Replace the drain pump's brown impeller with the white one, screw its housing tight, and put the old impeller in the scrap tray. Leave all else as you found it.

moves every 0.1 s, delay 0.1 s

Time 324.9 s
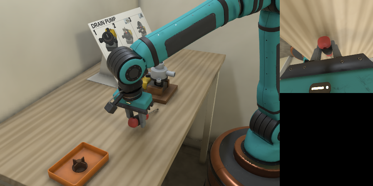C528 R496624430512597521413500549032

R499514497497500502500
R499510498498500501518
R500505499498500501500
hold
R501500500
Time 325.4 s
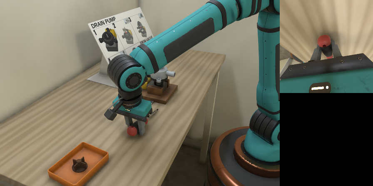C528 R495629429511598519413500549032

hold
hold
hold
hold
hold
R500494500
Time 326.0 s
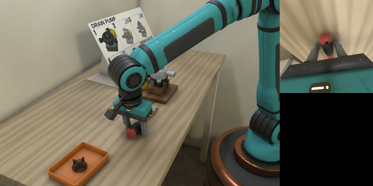C528 R495629428511598518413500549050

R500488499500500500503
R499476497
R499465495500500501513
R502453492499500501500
R507445489497500502505
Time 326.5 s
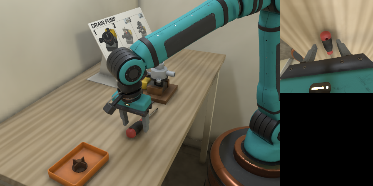C528 R495620427510598518413500549065

R516439485495500503500
R525438483493500504500
R532441482492500504500
R534449483492500504500
R529461486494500503500
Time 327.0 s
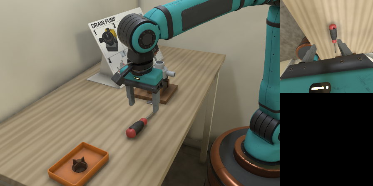C528 R504597420505599510413500549070

R522472489496500502500
R513484493
hold
R503497500499500500500
hold
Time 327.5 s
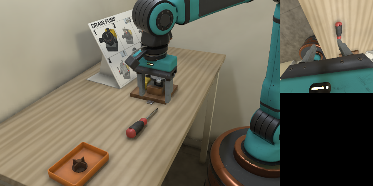C528 R509591417503600506413500549070

hold
hold
hold
hold
R501498501
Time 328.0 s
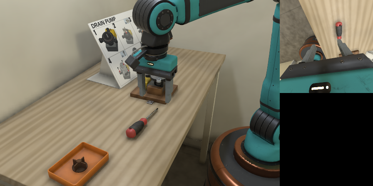C528 R509591417503600506413500549070

hold
hold
hold
hold
hold
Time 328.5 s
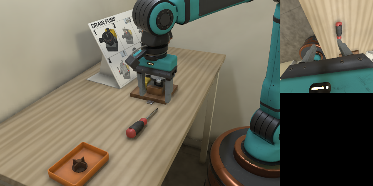C528 R509591417503600506413500549070

done
